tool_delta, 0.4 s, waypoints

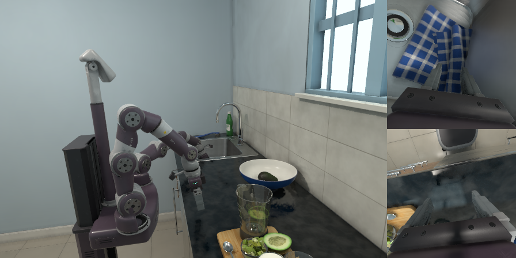R -9 542 924, 14 99 2, -14 0 99, 94. L 88 709 1672, 45 89 -2, 22 -13 -97, 46. Camera 1513, -1 24 97, 100 6 0

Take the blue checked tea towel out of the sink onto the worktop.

R500500500 L492500526498499499506
